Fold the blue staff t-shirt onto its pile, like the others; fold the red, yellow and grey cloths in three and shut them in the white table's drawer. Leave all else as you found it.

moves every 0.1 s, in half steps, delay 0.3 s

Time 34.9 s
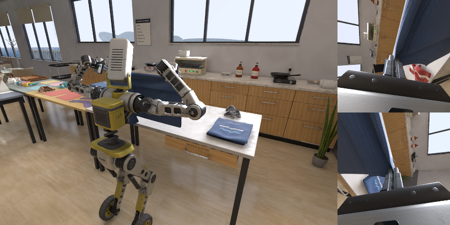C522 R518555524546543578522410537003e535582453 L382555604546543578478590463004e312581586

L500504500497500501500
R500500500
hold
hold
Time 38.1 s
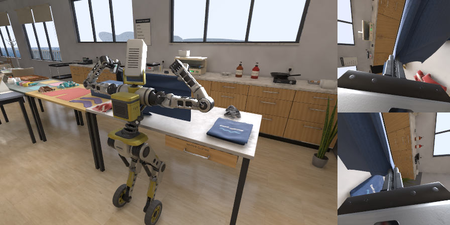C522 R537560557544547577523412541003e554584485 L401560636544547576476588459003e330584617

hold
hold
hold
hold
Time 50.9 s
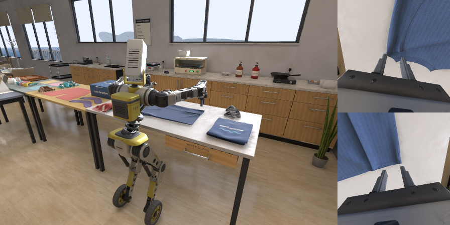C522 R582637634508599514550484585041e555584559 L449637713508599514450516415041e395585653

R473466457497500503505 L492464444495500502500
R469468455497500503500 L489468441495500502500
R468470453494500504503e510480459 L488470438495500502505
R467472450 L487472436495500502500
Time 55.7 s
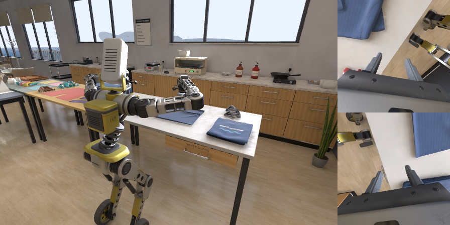C522 R527616546500600500550500586062e538577477 L411615605500600500483500401062e340574603

R520526526 L520524516501466498500
R520528526 L520524516501466498500e515500505
R520528526 L518526515500466500500e515500505
R519528526 L520528516500466500503e519502507
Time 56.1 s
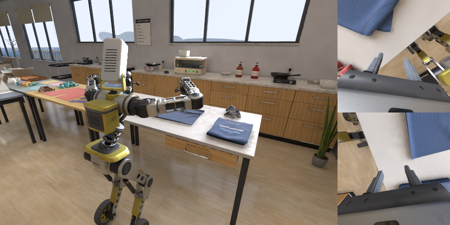C522 R531622552499600500550501586058e539578481 L415619609500600500509500400058e343575604

R518530527501500498503 L520532516500466500500
R518532527 L518532515502466501495
R518532527500500500495 L518532515500466500500
R518532527 L521532514500466500500
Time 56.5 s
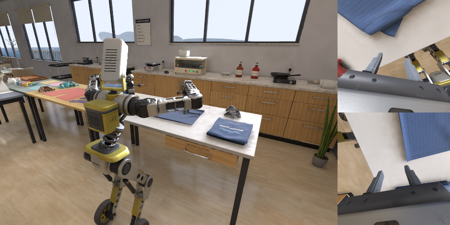C522 R536628558500600500550500586058e539580486 L419625612500600499536499407061e347575606

R518534527 L521534514500466500500
R517534529 L521536514500468500500
R517536529 L520538516501468498500
R517538529 L520542516501466498500
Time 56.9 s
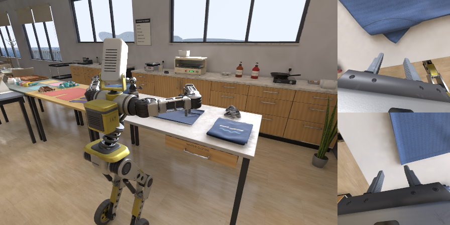C522 R540635564500600499550501586056e538582492 L424633616500600500559500419056e352577608

R516538527e493508527 L519546513500468500500
R513536524 L518548510502472501500
R510528519 L514540509502480501500
R508522513 L508528507500486500500
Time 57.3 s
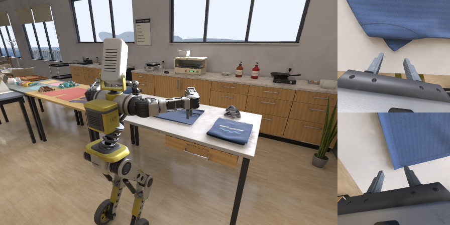C522 R544644571500600499550501586056e537585499 L428642619500600499578500437056e356581609

R504512506 L504514501501492498500
hold
L500498500500500500500
hold
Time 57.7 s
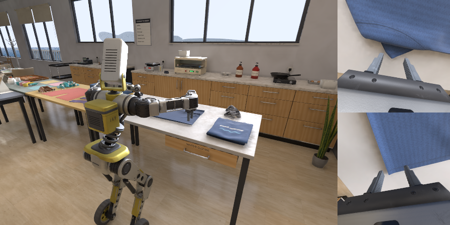C522 R546650575500600500550501586056e535587504 L431650620500600500586500449056e360584610

hold
L500500500
hold
R501504503 L501504503
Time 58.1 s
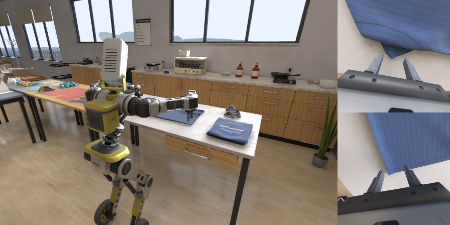C522 R546650574500600500550500586056e535587504 L431650620500600500586500449056e360585610

R503508503 L502508505
R503514503 L506514508
R503520503 L507520509
R503524503 L506524506
R503524503 L503524503
R501524503 L501522503
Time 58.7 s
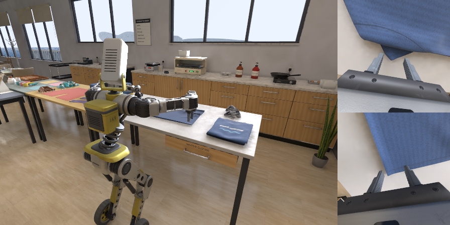C522 R546651575500600500550500586056e535588504 L432651621500600500586500449056e361585610

R499522502 L501522503
R500518500 L500520500
R500514500 L500514500
R500510500500500500497 L500508500500500500497
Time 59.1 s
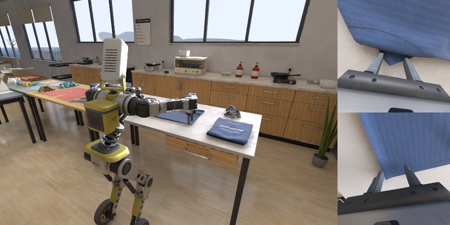C522 R547657576500600500550500586056e535590506 L433657623500600500586500449056e363588610

R500506500500500500496 L500508500500500500496
hold
R501506498500500500503 L498506499499500502503
hold
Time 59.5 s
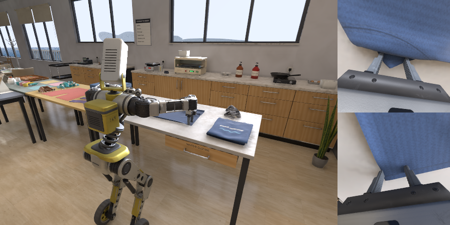C522 R547659576500600500550500586053e535592506 L433659623500600500586500449053e363589610

hold
hold
R500506500497500501492 L498506499500500500492
hold
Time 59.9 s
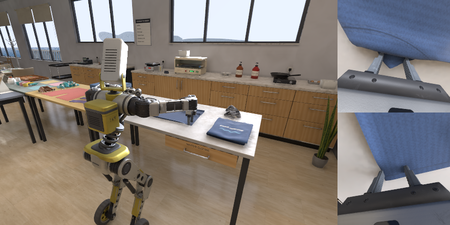C522 R547659576500600501550499586055e535592506 L433659623500600500586500449055e363589610

hold
hold
R499506497500500500493 L498506499499500502493
hold
hold
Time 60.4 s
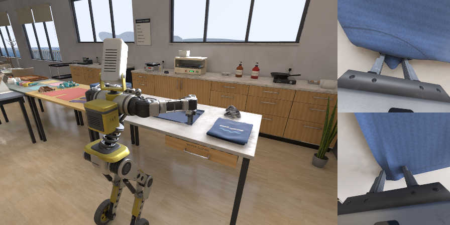C522 R547659576500600500550500586047e535592506 L433659623501600500586499449047e363589610

R501506498
R501506498497500501493 L498506499499500502493
hold
hold
